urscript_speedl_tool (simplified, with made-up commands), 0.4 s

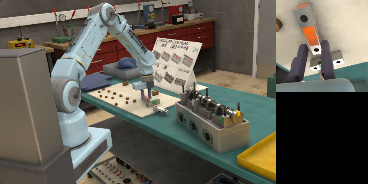R 10 496 1394, 0 100 0, 92 0 39, 26. Base. Camera 535, -3 32 95, 100 9 0

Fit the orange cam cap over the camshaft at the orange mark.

speedl(in_tool([0.000, -0.001, 0.012, 0.00, 0.00, 0.00]), a=5)
rq_move(164)
set_base([0.000, 0.000, 0.000])
